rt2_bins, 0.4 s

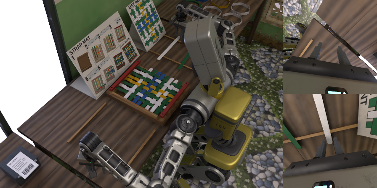R 475 -496 35, 0 0 -100, 100 2 0, 25. L 257 537 106, 0 0 -100, 88 48 0, 50. Base. Camera -202 878 1206, 38 -53 -76, -82 -58 0

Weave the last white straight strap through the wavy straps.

0 126 130 121 128 128 128 197 128 128 128 128 128 128 140 128 128 128
